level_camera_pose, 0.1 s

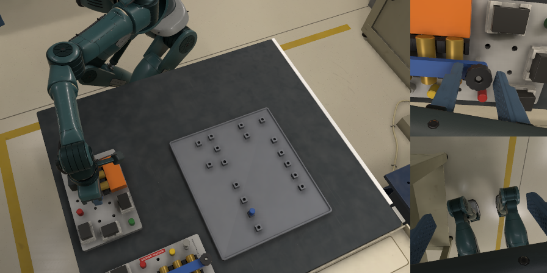R -601 806 889, 0 100 0, -63 0 77, 110. L -248 958 378, 1 100 0, 27 -1 -96, 38. Base. Camera 1034, 4 86 51, 100 -4 0
R350701472500600500437500577110 L438740345501600500527499404038 B500500500

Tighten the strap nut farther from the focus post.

L438739345501600499568499426038
